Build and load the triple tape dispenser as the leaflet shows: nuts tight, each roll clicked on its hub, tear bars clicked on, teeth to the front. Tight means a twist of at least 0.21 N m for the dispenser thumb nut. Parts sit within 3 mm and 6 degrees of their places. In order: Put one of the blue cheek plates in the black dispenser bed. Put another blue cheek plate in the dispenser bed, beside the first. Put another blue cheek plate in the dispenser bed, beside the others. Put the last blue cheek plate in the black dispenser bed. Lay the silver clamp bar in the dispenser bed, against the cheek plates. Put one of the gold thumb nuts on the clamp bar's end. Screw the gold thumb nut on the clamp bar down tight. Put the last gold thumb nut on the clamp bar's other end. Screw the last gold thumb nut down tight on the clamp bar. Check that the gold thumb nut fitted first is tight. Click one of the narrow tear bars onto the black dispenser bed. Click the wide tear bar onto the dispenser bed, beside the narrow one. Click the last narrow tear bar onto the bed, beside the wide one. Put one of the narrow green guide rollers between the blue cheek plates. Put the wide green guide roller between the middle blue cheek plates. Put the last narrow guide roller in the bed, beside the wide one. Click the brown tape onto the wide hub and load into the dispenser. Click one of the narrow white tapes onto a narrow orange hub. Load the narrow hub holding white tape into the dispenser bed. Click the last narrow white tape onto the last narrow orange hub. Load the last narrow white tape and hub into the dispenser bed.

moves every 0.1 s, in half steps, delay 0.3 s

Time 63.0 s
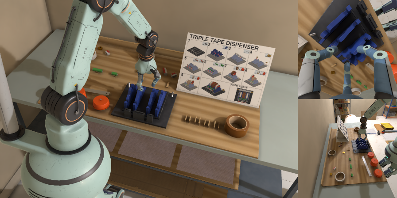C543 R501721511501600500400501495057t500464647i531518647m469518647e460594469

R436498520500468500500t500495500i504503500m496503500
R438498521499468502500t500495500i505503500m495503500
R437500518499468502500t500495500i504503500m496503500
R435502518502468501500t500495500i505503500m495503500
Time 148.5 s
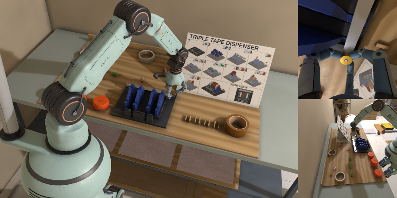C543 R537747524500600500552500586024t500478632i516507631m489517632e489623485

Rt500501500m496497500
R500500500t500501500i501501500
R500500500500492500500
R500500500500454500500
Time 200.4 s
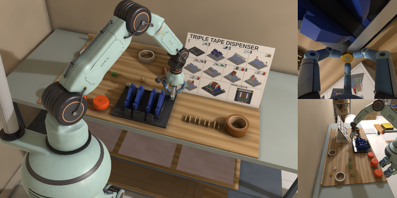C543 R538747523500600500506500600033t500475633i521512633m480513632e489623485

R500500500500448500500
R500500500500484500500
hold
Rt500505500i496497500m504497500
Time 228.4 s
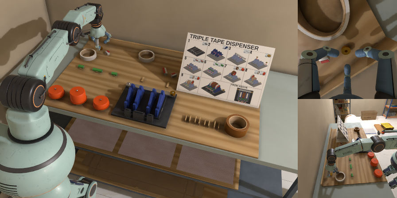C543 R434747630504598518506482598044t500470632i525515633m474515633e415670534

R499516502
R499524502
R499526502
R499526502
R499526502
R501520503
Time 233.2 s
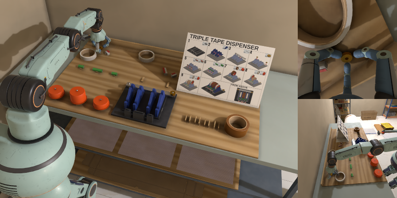C543 R434754630504598518506482598033t500476632i522513633m479512632e414678534

Ri495497500m500500501
Rt500498501i499499500m501500500
R500502500t500500499i497498498m503498498
Rt500502499i495497496m506496496
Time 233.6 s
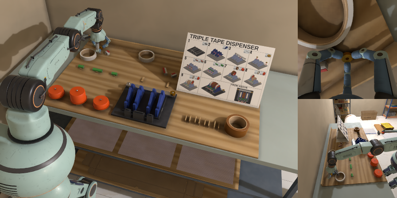C543 R434754630504598518506482598025t500480632i517510633m483510633e414678534

hold
Ri496498497m504498497
Rt500502499m504498498
Rt500503498i495497497m505497497
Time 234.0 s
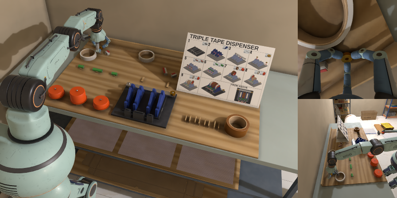C543 R434754630504598518506482598023t500479631i516509632m483509632e414677534

hold
R499502502
Rt500503499
hold
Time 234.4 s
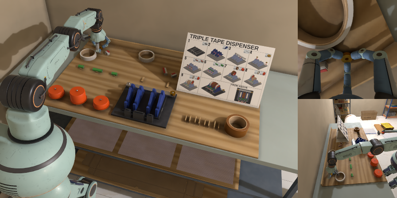C543 R434754630504598518506482598023t500480631i516509632m484509632e414677534

R500504500
hold
hold
hold
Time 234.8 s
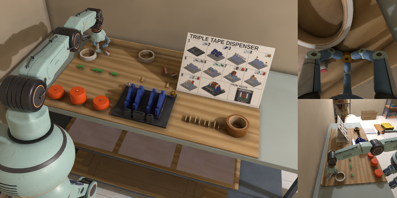C543 R434754630504598518506482598023t500479631i516509632m484509632e414678534

R500496500
R502490501
R502486501
R500484500
R500482500
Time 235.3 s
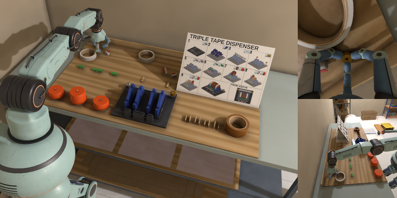C543 R434754630504598518506482598023t500479632i516509632m484509632e414677534

R500484500
R500490500
hold
hold
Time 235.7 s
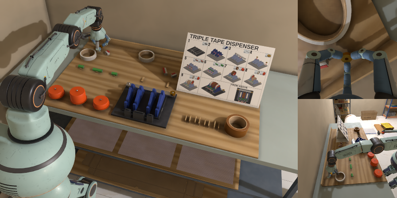C543 R434751630504598518506482598023t500479632i516509632m484509632e414674534

R500486494t500504498i496497498m504496498
R502468488
R505454479
R511454468
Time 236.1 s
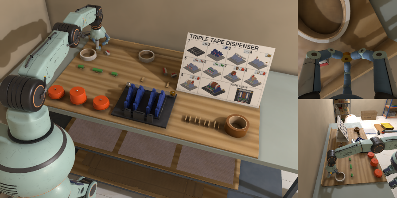C543 R434750630504598518506482598023t500479632i516509632m484509632e414673534

R520464454
R528480444500502500500
R534490438500504500500
R534494438
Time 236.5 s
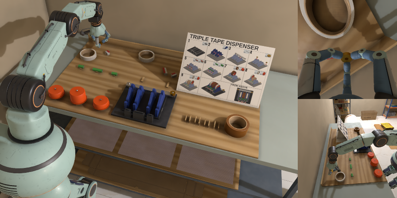C543 R435741625505598518506481598023t500479632i516509632m483509632e415655532

R535496436498504499500
R534498438
R534498438499504502500
R534496438499504502500
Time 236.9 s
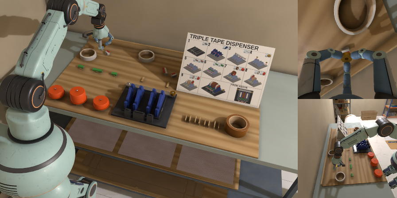C543 R442738612505598519508481598023t500479632i516509632m483508632e419638525

R537496437498504499500
R534498438
R534500438500504500500
R534500438
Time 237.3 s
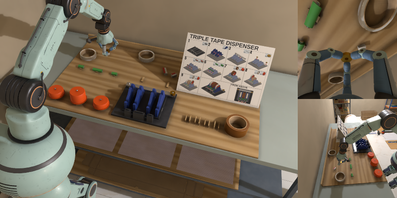C543 R449738598505598519511481598023t500479632i516509632m483508632e423628518

R534498438498502499500
R535496440498504499500
R536498438
R536500438500504500500
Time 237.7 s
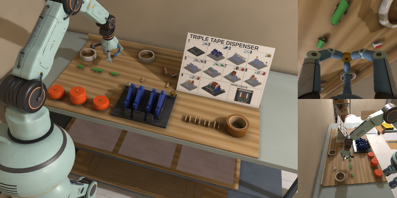C543 R457738584506598519513481597023t500479632i516509632m483508632e426620512

R536498438500504500500
R535496436497504501500
R534496438t500504497i497497499m505497497
R534500440498502499500
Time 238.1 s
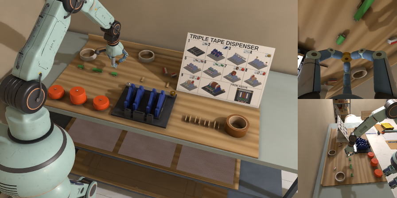C543 R465737571506598519516481597023t500479632i516509632m483508632e429615505

R533502442500504500500
R534504440500504500500
R536506438
R537506441
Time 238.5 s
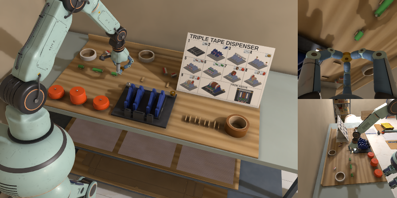C543 R472737557506598518518481597023t500479632i516508633m484509632e433611499

R528504455
R519504470
R509502486
hold
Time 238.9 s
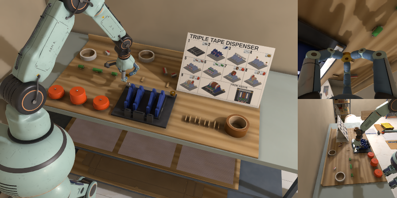C543 R480738544507598518519481596023t500479632i516508633m484509632e437609494

R500500500
hold
hold
hold
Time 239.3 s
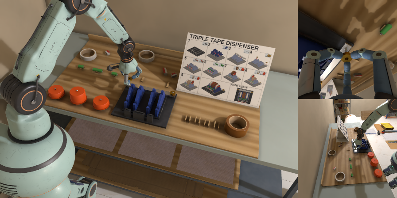C543 R483738540507598518519481596023t500479632i516508633m484509632e439609492

hold
R500502500
R500506500
R499508502
R499510502
R497510501
R497510501i497497497m503496497
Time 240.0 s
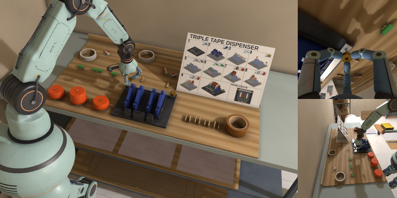C543 R483739540507598518519481596023t500479632i516508633m484509632e439609492

R499508502
R502506501
R500502500
hold
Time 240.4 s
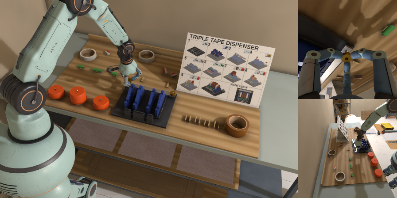C543 R482741540507598518519481596023t500479632i516508632m484508632e439610493

hold
R500500500
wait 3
R501502503
R501504503
R501504503
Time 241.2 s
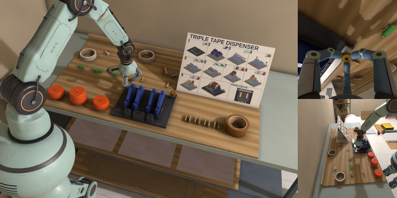C543 R482742540507598518519481596023t500479632i516508632m483508632e440611494

hold
hold
hold
R500502500t500505497i498497499m504497498
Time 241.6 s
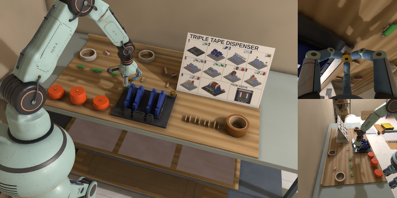C543 R483743541507598518519481596023t500479631i516508632m483508632e440611494

R500504500
R500506500
hold
hold
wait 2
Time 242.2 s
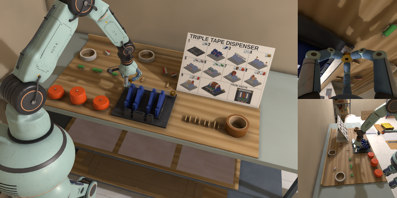C543 R483743541507598518519481596023t500479631i516508632m484508632e440612494

hold
hold
hold
R500502500
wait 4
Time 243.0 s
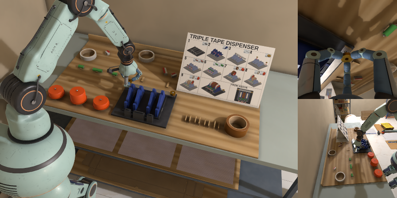C543 R483743541507598518519481596023t500479631i517508632m484509632e440612494

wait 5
R498502499
hold
hold
hold
R498502499
hold
hold
R498502499
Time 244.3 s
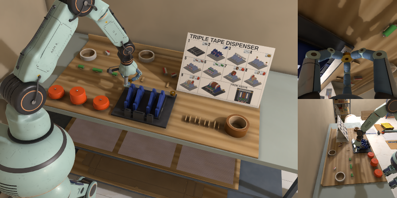C543 R482743541507598518519481596023t500479631i517508632m484509632e440612494

Ri496497498m503495497
hold
hold
Rt500503499m504496498
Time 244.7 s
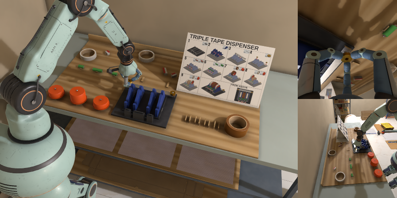C543 R482743541507598518519481596022t500480630i517508632m484509632e440611494

hold
hold
hold
hold
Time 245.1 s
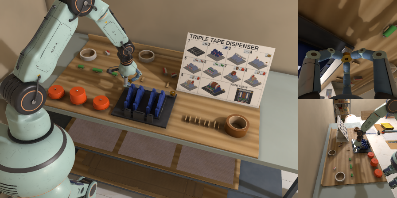C543 R482743541507598518519481596022t500480631i516508632m483508631e440611494

R500502500
hold
R500502500
R500502500
hold
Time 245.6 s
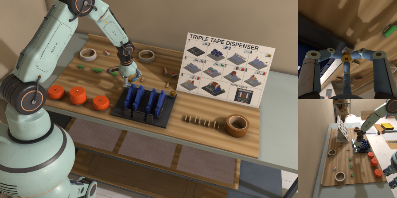C543 R482743541507598518519481596022t500479631i516508632m483508632e440612494

hold
hold
hold
R500502500
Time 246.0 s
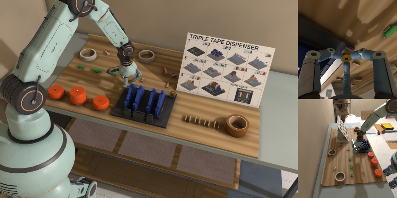C543 R482744541507598518519481596022t500479631i516508632m483508632e440612495

R500506500
R500506500
R500504500
R499504502
R499506502
hold
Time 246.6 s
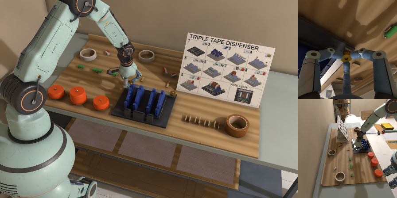C543 R482745541507598518519481596022t500479631i516508632m483508632e441612495

hold
hold
hold
R500502500
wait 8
Rt500502499i499498499m502499499
Rt500499500i499500500m501500500
Rt500498500i502501500m498501500
Rt500496500i504502500m496502500
hold
hold
Rt500500501i503502500m498502500
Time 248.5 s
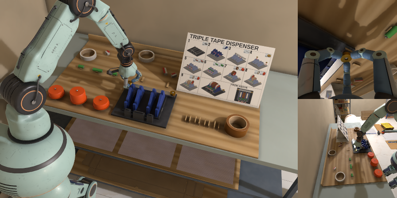C543 R482745541507598518519481596024t500477631i517508633m483508632e441613495

Ri502502500
Rm499502501
hold
Ri500501500
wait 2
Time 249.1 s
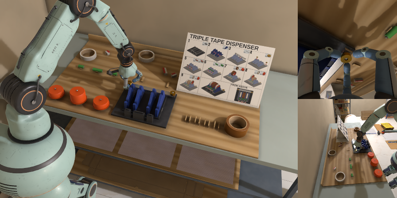C543 R482745541507598518519481596034t500475632i522512633m479512632e441613495

R500500500497498501500
R500500500493494502500
R499502502490492503500
R501502503489490502500
R500504500489488502500
R500504500488488504500
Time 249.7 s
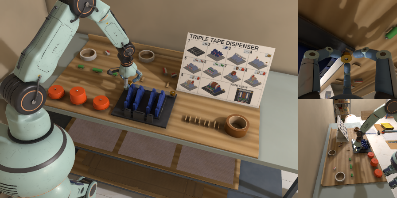C543 R482745541506599515518484597034t500475632i521512633m479512633e441613496

R501502498486488504500
R501502498489490502500
R500502500491492501500
R500502500493494502500
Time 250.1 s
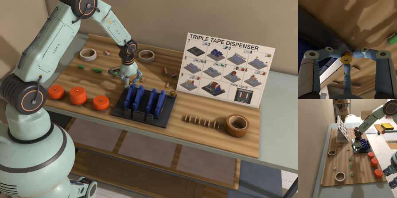C543 R482746541502600507509493599034t500475632i521512633m479512633e442616498

hold
hold
hold
hold
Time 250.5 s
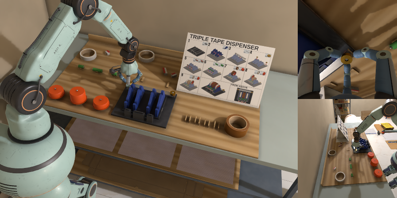C543 R482746540500600500503500600034t500475632i521512633m479512633e442618499

hold
Rt500505500i496498500m505498500
hold
Ri496498500m505498500
Rt500498500i496498500m505497500
Rt500498500i496497500m504497500
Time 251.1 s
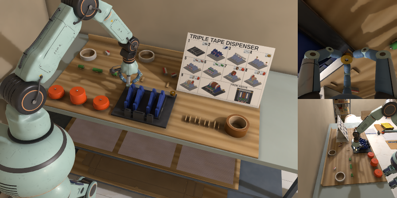C543 R482746540500600500503500600030t500477632i520512633m480511633e442618499

Ri500500499m502499500
R500500500500524500500t500504499i495498497m504498497
R501500498500570500500t500508496i491495493m509495493
R501500498500600500500t500508496i490495494
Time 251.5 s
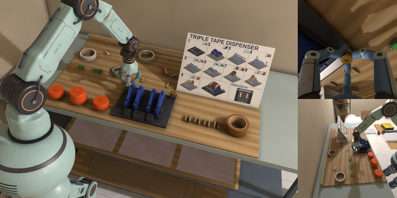C543 R482746540500600500503500600025t500477633i517509633m484509633e442618499

R500500500500608500500t500507496i491495494m509493493
R500498500500610500500t500508496i490494494m510492492
R498498499500612500500
R498498499500584500500
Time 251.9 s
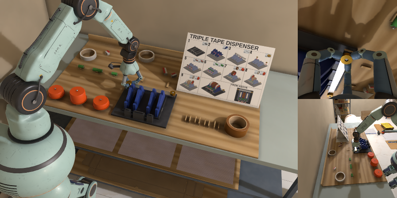C543 R483747540500600500554500584021t500479632i515509631m486509632e442618500

R498498499500540500500
Rt500504498i495497497m506496496
Rt500500499i499500500m501500500
Rt500498500i502501500m498501500
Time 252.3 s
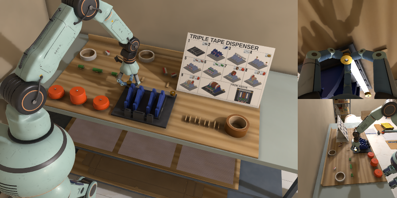C543 R483747540500600499595501530021t500479632i515509631m486509632e443618499

Rt500496500i503502500m496502500
Rt500496500i503501499
Rt500498500
Ri502501500m498501500
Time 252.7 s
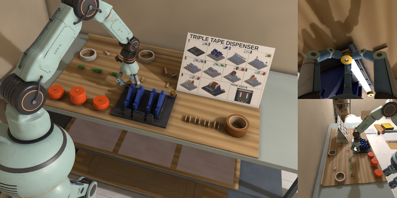C543 R483746540500600499596500528024t500478632i516510632m484511633e443618499

Ri502501501m497501500
R500500500500476500500i502501501
R500500500500432500500i502501501m498500500
R499500502500400500500
R499500502500390500500
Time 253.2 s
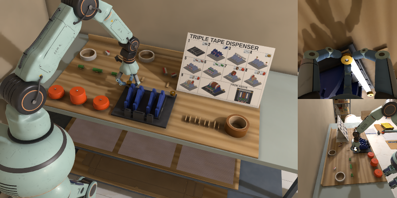C543 R483746540500600499596500528031t500475632i519512631m481512632e442618499

R499500502500388500500
R500502500500392500500
R500502500500416500500
R500500500500458500500
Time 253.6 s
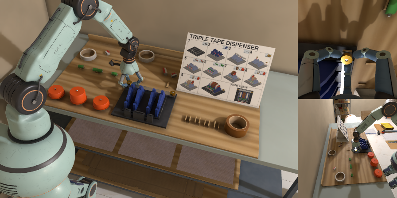C543 R482746540500600499558500581033t500475632i520512632m479512633e442618500

hold
hold
Rt500505500i496497500m504497500
hold
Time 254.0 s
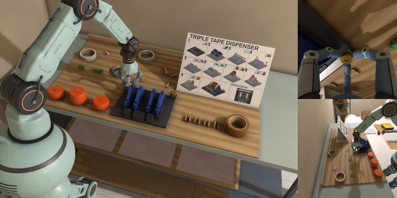C543 R482747540500600500503500600033t500475632i521513632m479512633e442618500

Rt500505500m504497500
Rt500499500i496497500m504497500
Ri496498500m504498500
Rt500501499i498499499m502499499
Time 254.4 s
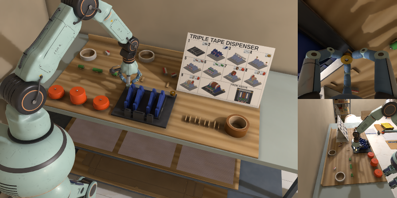C543 R482746540500600500503500600026t500478633i518510632m482510633e442618500

Rt500506497i494497495m506497495
Rt500508496i492496494m508496494
R500500500500508500500
R500498500500546500500t500506497
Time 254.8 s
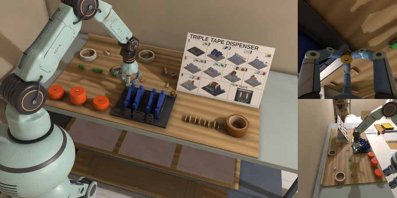C543 R482746540500600500503500600024t500477633i516509633m484509633e442618500

R500498500500586500500
R500498500500606500500t500506497i492495495m508495495
R500498500500610500500t500507496i491495494m509495494
R500500500500610500500t500508496i490494493m511494493
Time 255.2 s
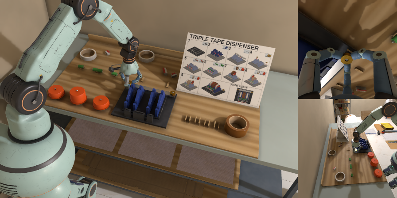C543 R482747540500600500527500596022t500479632i516509632m484509632e442618500

R500500500500602500500m511494492
R500498500500566500500t500508496i490493493
R499498502t500506497i492495495m509495495
Rt500502499i497498499m503498499
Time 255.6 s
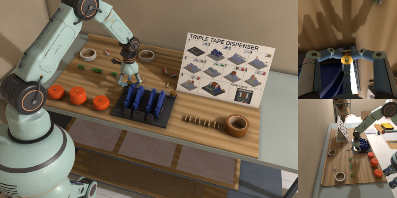C543 R483747540500600499589501546022t500479632i515509632m484509632e443618500

Rt500499500i501501500m499501500
Rt500497500i503502500m497502500
Rt500496499i503502499m497502499
hold
Rt500499500
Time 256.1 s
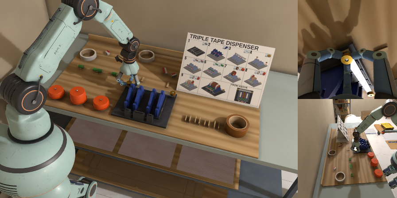C543 R483746540500600499596501528024t500478632i516509632m483509633e443618499

Ri502501500m499501500
R500500500500492500500i502501501m499501501
R500500500500454500500i502501501m499501501
R500500500500414500500
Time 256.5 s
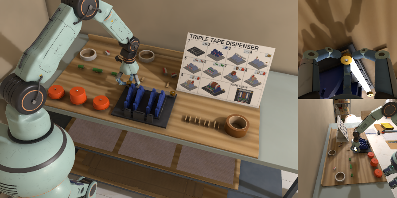C543 R483746540500600500596501528030t500475632i519511631m480511632e443618499

R500502500500394500500m499501500
R500502500500390500500t500500501
R500500500500390500500
R500500500500398500500
